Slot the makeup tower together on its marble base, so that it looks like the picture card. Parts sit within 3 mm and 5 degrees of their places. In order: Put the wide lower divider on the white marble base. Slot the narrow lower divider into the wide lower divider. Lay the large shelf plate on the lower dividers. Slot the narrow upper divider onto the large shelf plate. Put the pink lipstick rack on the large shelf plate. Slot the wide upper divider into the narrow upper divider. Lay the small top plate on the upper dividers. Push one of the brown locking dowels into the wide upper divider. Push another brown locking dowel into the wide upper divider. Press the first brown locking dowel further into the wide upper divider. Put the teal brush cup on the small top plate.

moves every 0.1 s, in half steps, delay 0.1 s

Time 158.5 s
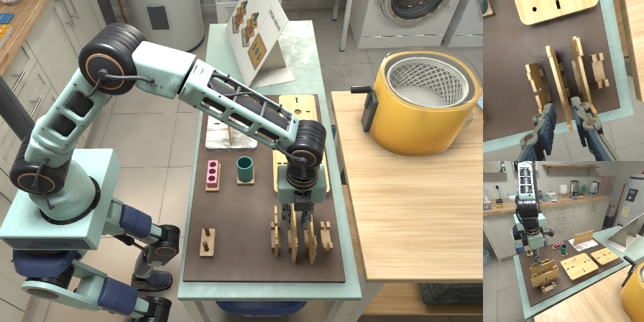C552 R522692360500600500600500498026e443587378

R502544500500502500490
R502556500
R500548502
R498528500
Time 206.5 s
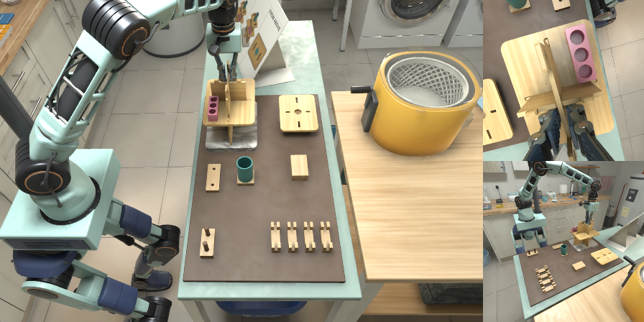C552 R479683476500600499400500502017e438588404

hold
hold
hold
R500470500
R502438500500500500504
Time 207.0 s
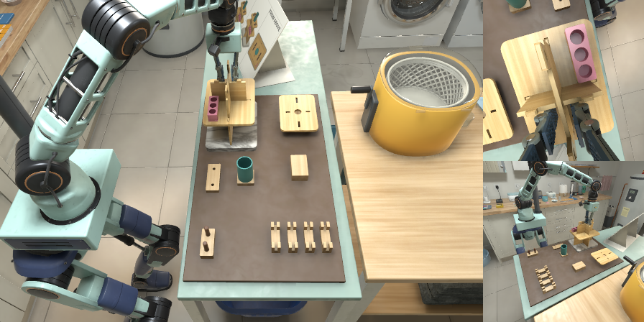C552 R479681476500600499400500502022e437587403

R506418499502500500500
R518422500504500501522
R548452505512500500500
R573492508520500500533
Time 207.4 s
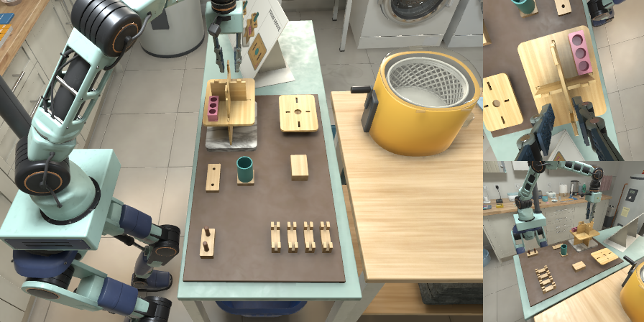C552 R484665477500600504400500502044e436585401

R587526509524500499500
R585544510524500499527
R583552508524500499500
R586554503524500499532e556550473
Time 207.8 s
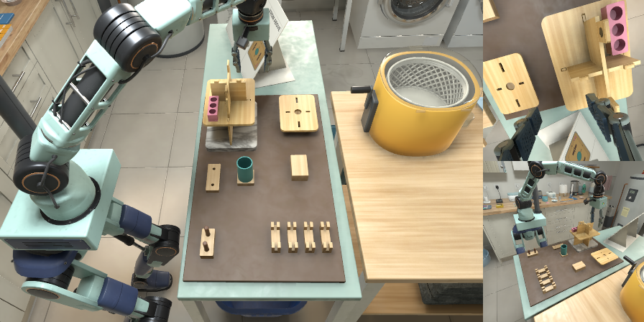C552 R503673478500598521400499502082e446593397

R586554501524500497500e553554471
R582554500524500497526
R582554502524500497500
R584556502524502497525
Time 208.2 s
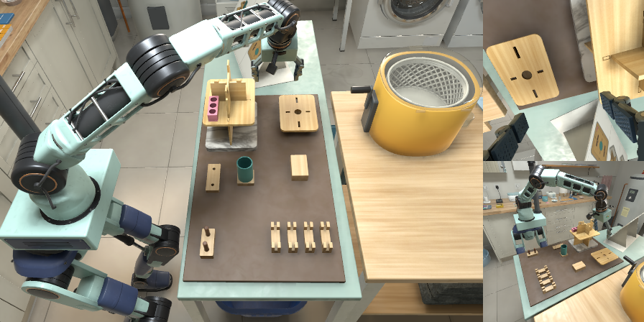C552 R519683478500593536400500502113e455603393

R576566503522502498500
R564576504518500498509
R544586504512500500500
R523590504508502498500
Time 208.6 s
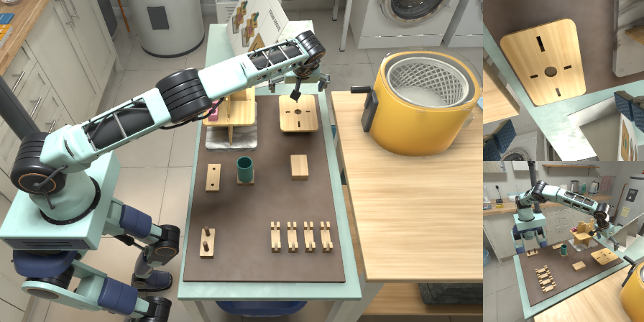C552 R534698479501587549400500502138e464620392

R509580502
R502562500502500498500
R500534500
R498512500
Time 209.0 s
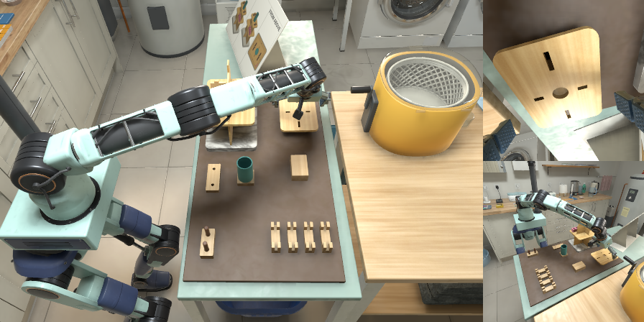C552 R536714479501586551400500502138e468631391

hold
hold
R502520500
R502540500
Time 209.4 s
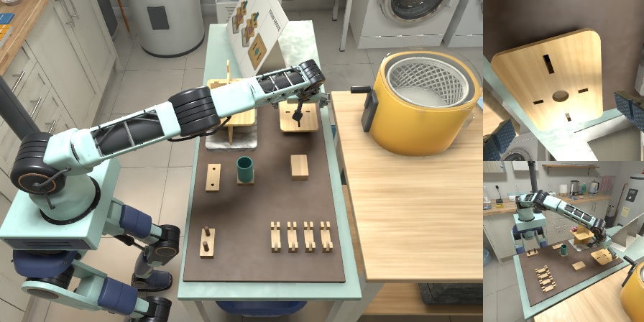C552 R536715479502586551400501502138e468632391

R500550502
R500540502
R500524500500502500500
hold
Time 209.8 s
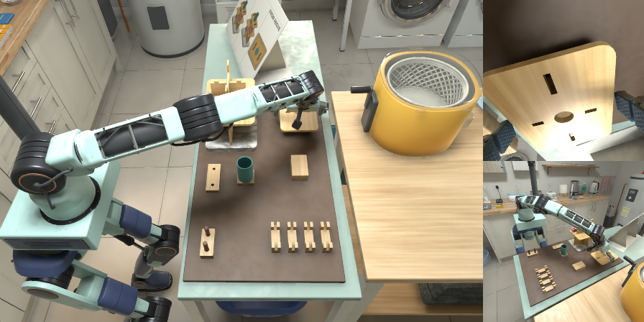C552 R536724479502586551400500503138e469637392

hold
R502498500500500500460
R502500500500500500460
R500500500500500500460
